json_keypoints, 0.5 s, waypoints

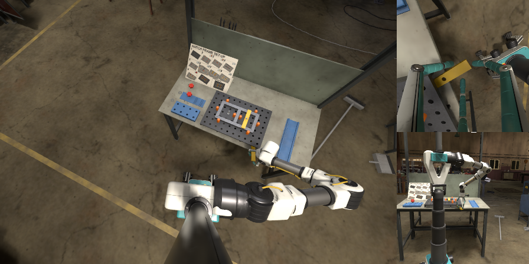R 320 -396 846, 2 0 -100, -44 90 -1, 52, tips 0 -32 199, 29 17 199, -28 16 200. Base. Camera 28 -6 2041, 36 4 -93, 11 -99 -1
{"arm": {"points": [317.1, -396.6, 966.2, 335.7, -428.6, 846.4, 303.8, -363.5, 846.0], "thumb": [0.0, -32.2, 199.4], "index": [28.5, 16.5, 199.5], "middle": [-28.4, 16.1, 199.6]}, "base": [0.0, 0.0, 0.000]}

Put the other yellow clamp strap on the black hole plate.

{"arm": {"points": [345.7, -387.0, 968.1, 361.3, -424.0, 849.1, 362.0, -349.8, 849.2], "thumb": [0.0, -34.2, 199.4], "index": [28.7, 16.7, 199.5], "middle": [-29.4, 17.1, 199.7]}}
